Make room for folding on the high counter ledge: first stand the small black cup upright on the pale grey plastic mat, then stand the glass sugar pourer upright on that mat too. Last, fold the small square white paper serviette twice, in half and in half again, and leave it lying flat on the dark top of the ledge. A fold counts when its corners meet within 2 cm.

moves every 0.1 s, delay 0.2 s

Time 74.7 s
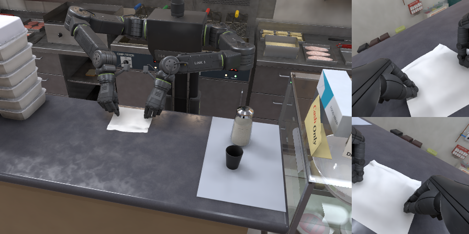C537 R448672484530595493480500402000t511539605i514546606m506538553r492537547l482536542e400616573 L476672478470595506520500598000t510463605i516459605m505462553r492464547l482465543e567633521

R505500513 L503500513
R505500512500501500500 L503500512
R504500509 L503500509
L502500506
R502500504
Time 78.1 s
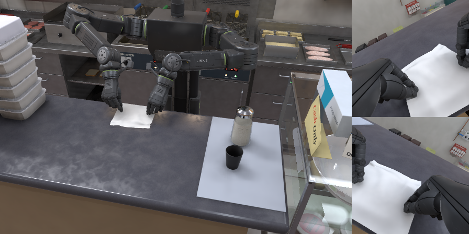C537 R450672490530595493478499403000t511539605i514546606m506538553r492537547l482536542e398614576 L477672483470595507522500598000t510463605i516459605m505462553r492464547l482465543e570633521

R502499511 L503500511
R503499513e499496505 L503500512
R503500513 L503500513e504497502
R503500513 L504500513
R503499512 L503500512
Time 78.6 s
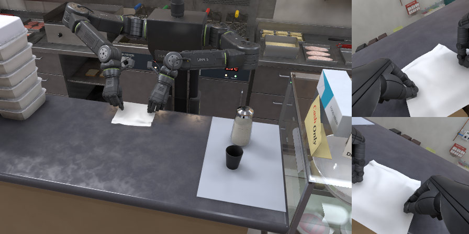C537 R450672494530595492478499403000t511539605i514546606m506538553r492537547l482536542e397613578 L478672487470595507522500598000t509463605i516459605m505462553r492464547l482465543e572632522

R503499509 L502500509
hold
hold
hold
hold
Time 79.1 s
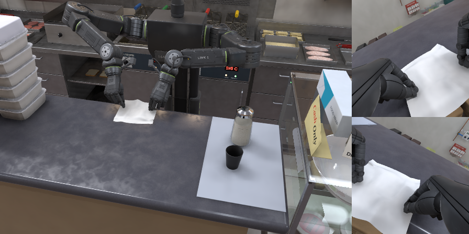C537 R451672496530595493478499403000t511539605i514546606m506538553r492537547l482536542e396613580 L479672489470595507522500598000t509463605i516459605m505462553r492464547l482465543e573632522

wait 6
Rt501500499i500495499m500499503r500499503l500499503
Rm500499505r500498505l501498504
Rt502514495i502486495m500499503r500499503
Rt503516495m500500499r500500499l500500499
Rt503516495
Rm500500498 L501500501
Ri502488496m500500498r499501498l500501499
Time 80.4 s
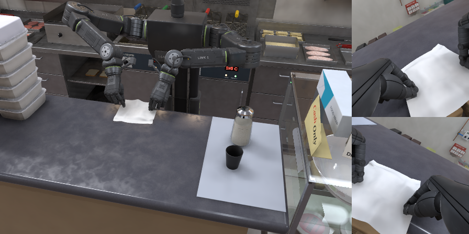C537 R451672496530595493478499403000t510537605i514543605m506537556r492535550l482534545e396613580 L479672489470595507522500598000t509463605i516459605m505462553r492464547l482465543e573632522

hold
Rm500500498
hold
Rm500500499
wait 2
Rl500500499
hold
Rm500500499
hold
R500493502499500499500 L501494502499501502500
R499484503497500496500 L502486503498501505500
R500478506492500494500 L503480505495501509500
R501477509487500493500 L504478507491500512500
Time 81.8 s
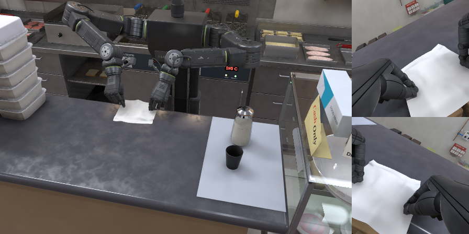C537 R451671496530595492478499403000t510537605i514543606m505538553r491536547l481535542e396613581 L479672489469595507522501597000t509463605i516460605m505462553r492464547l482465543e574632522

R501483509488500495500 L504483507491500510500
Rt502502500i500499500m500500501r500500501l501500501 L503490505t503499500i498499500
R501496503t503500500m500499504r500499504l501499504 Lt503500499m500501504r500501503l501501503
Rt502501499m500499506r501498505l501498505 Lt503499499m500501506r500502505l501502505
Rm500499506r500498505l500498505 Lt503491497i500508497r500502505
